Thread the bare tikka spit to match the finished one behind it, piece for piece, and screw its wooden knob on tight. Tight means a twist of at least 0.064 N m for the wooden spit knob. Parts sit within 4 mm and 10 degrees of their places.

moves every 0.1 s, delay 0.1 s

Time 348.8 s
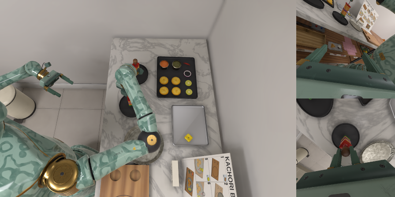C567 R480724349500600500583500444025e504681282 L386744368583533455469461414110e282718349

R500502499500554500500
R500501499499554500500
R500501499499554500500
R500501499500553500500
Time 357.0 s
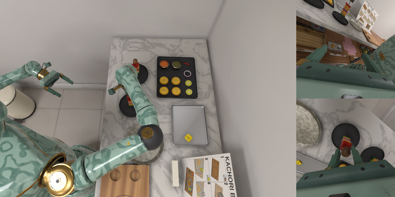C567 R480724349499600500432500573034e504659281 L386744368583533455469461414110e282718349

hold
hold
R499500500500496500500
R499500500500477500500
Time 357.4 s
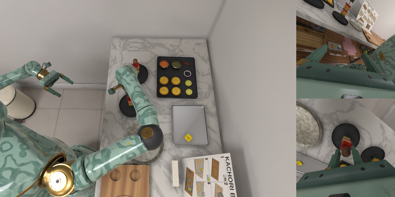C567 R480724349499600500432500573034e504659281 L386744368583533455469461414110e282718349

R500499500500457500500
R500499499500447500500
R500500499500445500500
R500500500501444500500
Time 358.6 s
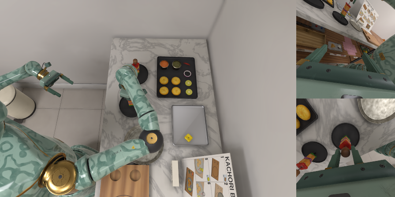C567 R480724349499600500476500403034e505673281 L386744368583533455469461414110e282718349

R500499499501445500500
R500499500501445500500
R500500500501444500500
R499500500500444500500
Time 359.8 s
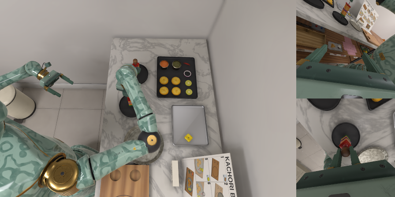C567 R480725349499600499596501471025e504682282 L386744368583533455469461414110e282718349

R500499500501504500500
R500499500500522500500
R500499500500541500500
R500499500500551500500
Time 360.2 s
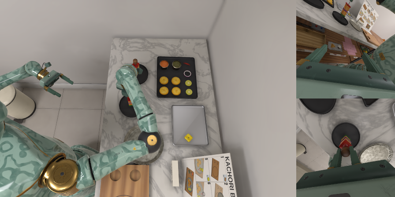C567 R480725349499600500583501444025e504680282 L386744368583533455469461414110e282718349

R500499499500552499500
R500499499499552499500
R500499499499552500500
R500499499500553500500
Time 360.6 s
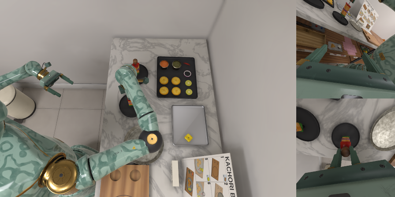C567 R480725349499600500530500404025e505676281 L386744368583533455469461414110e282718349

R501499499500553500500
R501499499500552500500
R501499499499552500500
R501499499499553500500
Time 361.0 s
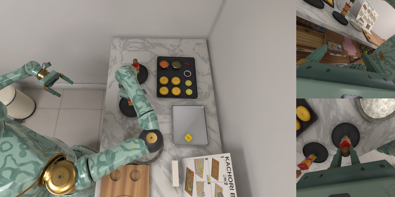C567 R480725349499600501455500411025e505671281 L386744368583533455469461414110e282718349

R500499499499553500500
R500499498500552500500
R500499498500552500500
R500499498499552500500
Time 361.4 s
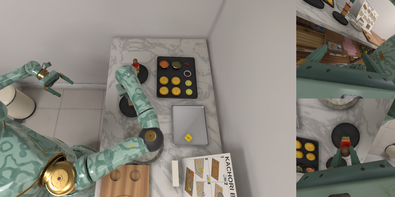C567 R480725349500600501405500468025e505666281 L386744368583533455469461414110e282718349

R500499498499552500500
R500499498499553500500
R500499498499551500500
R500499498499542500500
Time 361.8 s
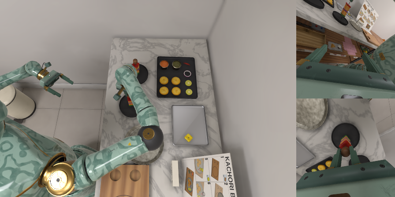C567 R480725349500600500414500551025e504660282 L386744368583533455469461414110e282718349

R500499498500531500509
R500499498500517500500
hold
hold
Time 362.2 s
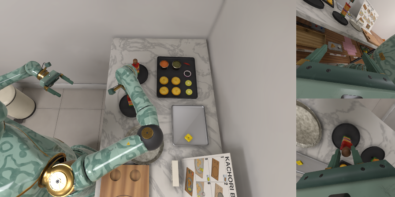C567 R480724349500600500432500574034e504659281 L386744368583533455469461414110e282718349

hold
hold
hold
R499500500500477500500
R499500500500455500500
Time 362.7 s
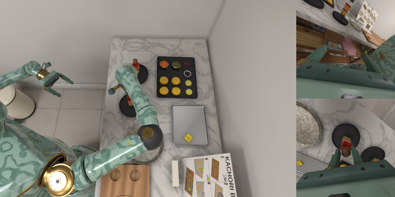C567 R480724349500600499432500573034e504659281 L386744368583533455469461414110e282718349

R500499500500445500500
R500499499500444500500
R500500499500445500500
R500500500500445500500
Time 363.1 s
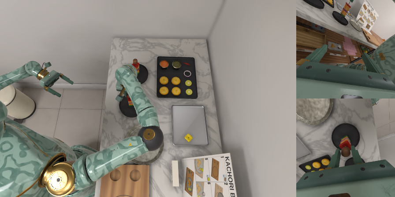C567 R480724349500600499400500510034e504663281 L386744368583533455469461414110e282718349

R500500500500445500500
R500500500501444500500
R500499499501444500500
R500499499500445500500
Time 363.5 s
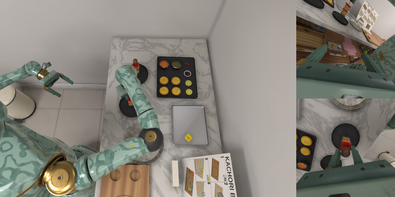C567 R480725349500600500425500434034e505669281 L386744368583533455469461414110e282718349

R499500500500445500500
R499500500500445500500
R500500500500444500500
R500499499500444500500
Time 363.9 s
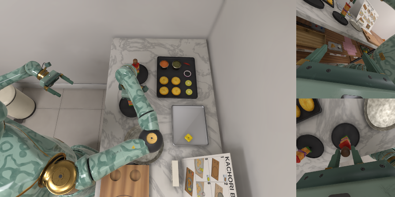C567 R480725349500600500496500400034e505674281 L386744368583533455469461414110e282718349

R500500499500445500500
R499500500500445500500
R499500500500445500500
R500499500501448501500
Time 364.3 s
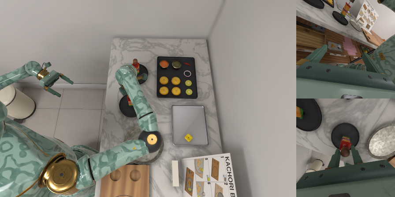C567 R480725349500600499570500428034e504679282 L386744368583533455469461414110e282718349

R500500499501467501500
R500500499500488500500
hold
R500499500500500500488
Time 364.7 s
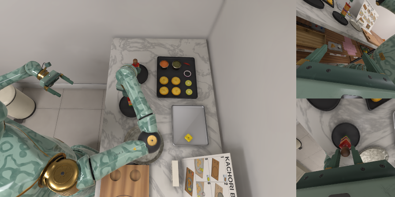C567 R480725349499600499596501471034e504682282 L386744368583533455469461414110e282718349

hold
hold
hold
R500500499500504500500
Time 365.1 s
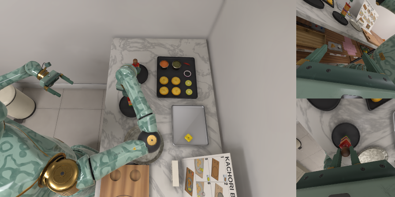C567 R480724349499600499596501471025e504682282 L386744368583533455469461414110e282718349

R500500499500522500500
R500500499500541500500
R500500499500550499500
R500500499499552499500
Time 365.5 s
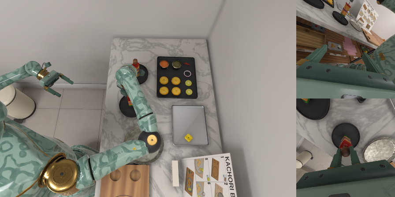C567 R480724349499600500577501436025e504680282 L386744368583533455469461414110e282718349

R500500499499553500500
R500500499500553500500
R500500499500553500500
R501500499499553500500
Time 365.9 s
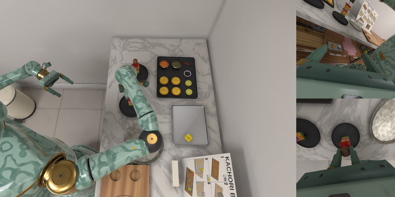C567 R480725349499600500501500400025e505674281 L386744368583533455469461414110e282718349

R501500499499553500500
R500500499499552500500
R500499499499552500500
R500499499499552500500
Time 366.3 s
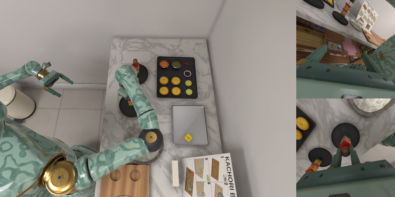C567 R480725349499600500431500427025e505669281 L386744368583533455469461414110e282718349

R500499498500553500500
R500499498500553500500
R500499498499553500500
R500499498499552500500
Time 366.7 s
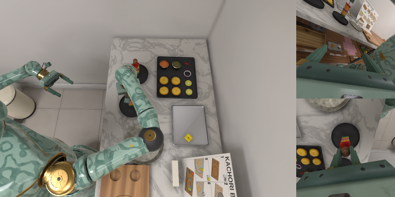C567 R480725349500600500400500496025e505664281 L386744368583533455469461414110e282718349

R500499498499552500500
R500499498499550500500
R500499498499542500500
R500499498500531499514
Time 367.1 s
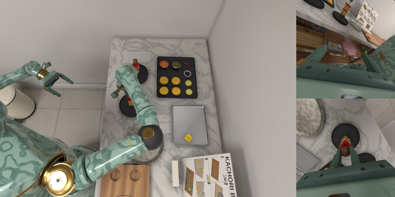C567 R480725349499600499422500562025e504660282 L386744368583533455469461414110e282718349

R500499498500517499509
R499499499500506500500
hold
hold
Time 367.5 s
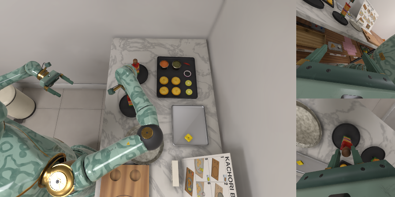C567 R480725349500600499432500574034e504658281 L386744368583533455469461414110e282718349

hold
hold
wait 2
R500499500500478500500
R500499500500455500500
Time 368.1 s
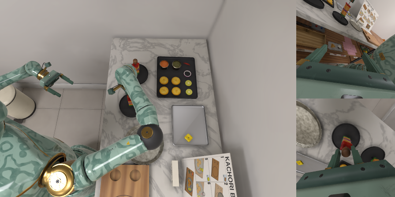C567 R480725349500600499430500571034e504659282 L386744368583533455469461414110e282718349

R500500500500445500500
R500500499500444500500
R500500499500444500500
R500500500500445500500
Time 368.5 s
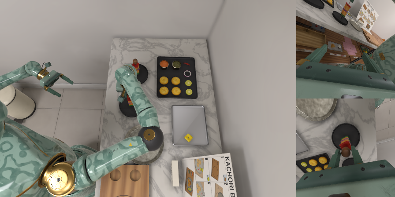C567 R480724349500600499400500500034e504663281 L386744368583533455469461414110e282718349

R500499500500445500500
R500499500500445500500
R500500499500444500500
R500500499500444500500
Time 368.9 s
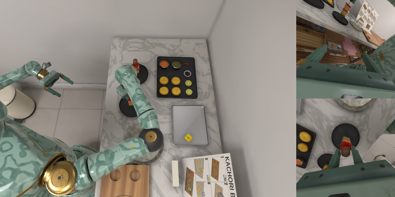C567 R480724349500600500439500420034e505670281 L386744368583533455469461414110e282718349

R500500500500445500500
R499500500500445500500
R499500500500445500500
R499499500500444500500
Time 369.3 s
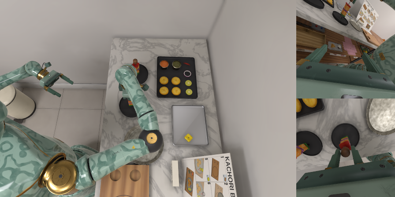C567 R480725349500600499506499400034e505674281 L386744368583533455469461414110e282718349

R500499500500444500500
R500500499500445500500
R500500499500445500500
R499500500501448501500
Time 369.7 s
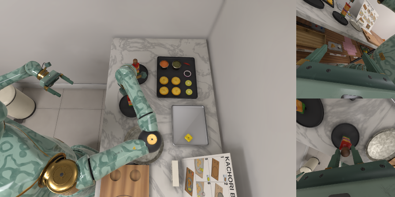C567 R480724349500600499583500444034e504680282 L386744368583533455469461414110e282718349

R499500500500467501500
R500500499500488500500
hold
R500499499500500500487
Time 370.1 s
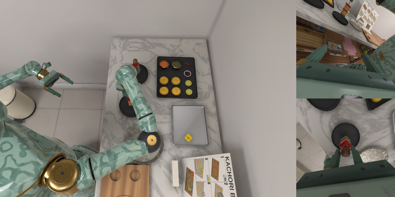C567 R480725349499600500596500471034e504682282 L386744368583533455469461414110e282718349

hold
hold
hold
R500500500500504500500
R500500500500523500500
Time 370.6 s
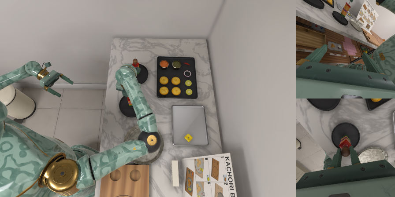C567 R480725349499600499596500471025e504682282 L386744368583533455469461414110e282718349

R500500500500542499500
R500500500500552499500
R501499500500554500500
R501499500500554500500
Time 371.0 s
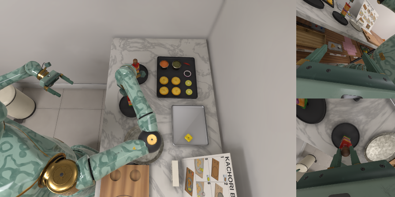C567 R480725349500600500561500421025e504677282 L386744368583533455469461414110e282718349

R501499499500554499500
R501499499500554499500
R501499499500554500500
R501499499500554500500
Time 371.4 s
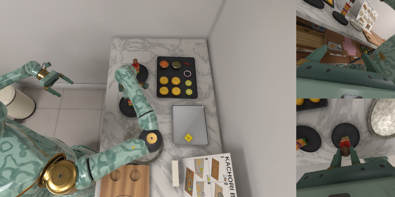C567 R480725349500600500497500400025e505673281 L386744368583533455469461414110e282718349

R501499499499555500500
R501499499499555500500
R501499498500554499500
R501499498500554499500
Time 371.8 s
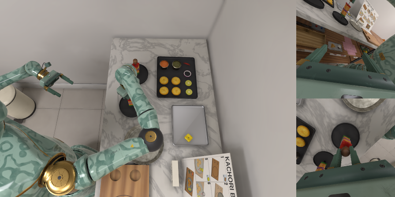C567 R480725349500600500420500440025e505667281 L386744368583533455469461414110e282718349

R500499498499554500500
R500499498499554500500
R500499498500553500500
R500499498500547500500
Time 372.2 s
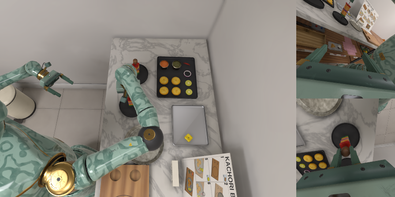C567 R480725349500600500400500505025e504663282 L386744368583533455469461414110e282718349

R500499498499538500500
R500499498499530500500
R500499499500523500500
R501499500500517500500
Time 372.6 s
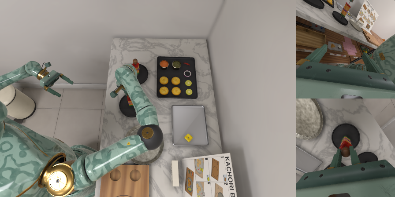C567 R480725349500600499420500560025e504660282 L386744368583533455469461414110e282718349

R501499500500512500500
hold
hold
R501499500500500499500
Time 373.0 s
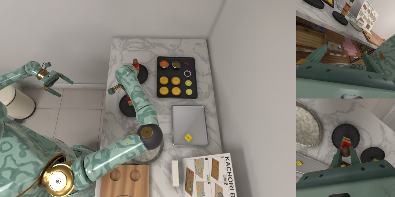C567 R480725349499600499432500573025e504659282 L386744368583533455469461414110e282718349

hold
hold
R501499499500507500500
R501499499500513499500
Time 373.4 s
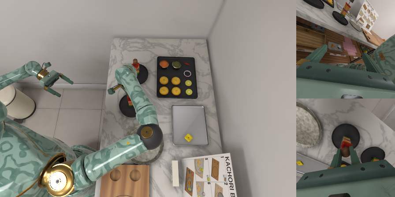C567 R480725349499600499433500574025e503658282 L386744368583533455469461414110e282718349

R501499500500510499500
hold
hold
hold
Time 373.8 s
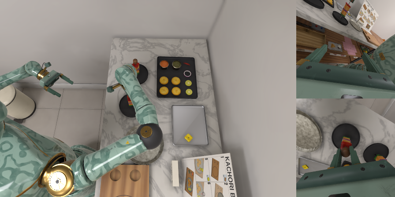C567 R480725349500600499442501581025e503658282 L386744368583533455469461414110e282718349

R501499499500500500521
hold
hold
hold
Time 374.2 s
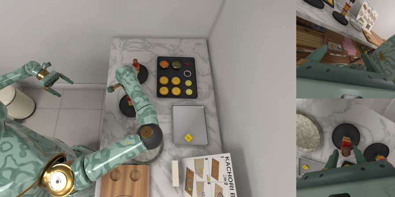C567 R480725349500600499442501582046e503658282 L386744368583533455469461414110e282718349

R499496500
R499490500
R499481498
R498473495
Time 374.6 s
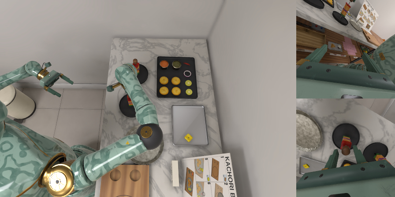C567 R480721349500600499442501581046e503656281 L386744368583533455469461414110e282718349

R494472488
R489478476
R485485467
R483489463
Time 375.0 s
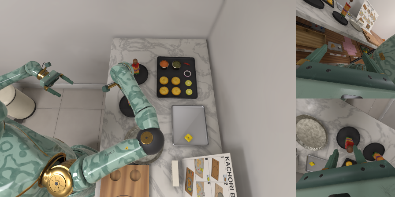C567 R477712342500600500442500581046e504651277 L386744368583533455469461414110e282718349

R483491464
R485493467
R488494474
R491496481
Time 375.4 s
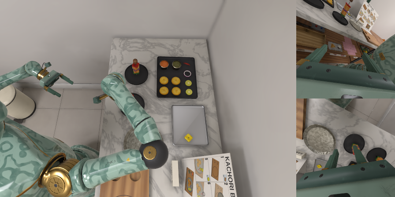C567 R470708328500600500442500581046e506648266 L386744368583533455469461414110e282718349

R495497489
R498499495
hold
hold
